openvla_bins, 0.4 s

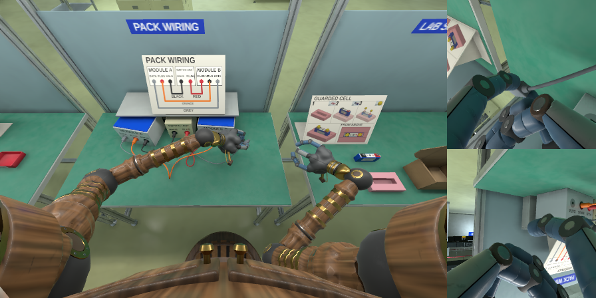R 369 4 843, -45 -38 81, -80 -23 -55, 0, tips 0 34 114, 25 0 179, -1 -8 139, -25 0 179. L 111 -31 910, 68 6 73, -39 87 29, 0, tips 0 -34 114, 16 0 182, -1 8 139, -16 1 181. Base. Head 0 56. Camera 877, 0 -56 -83

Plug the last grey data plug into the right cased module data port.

166 130 118 96 123 172 0 128 128 128 128 128 128 128 128 128 128 128 128 100 130 126 134 85 93 0 128 128 128 128 128 128 128 128 128 128 128 128 128 128 128 128 128
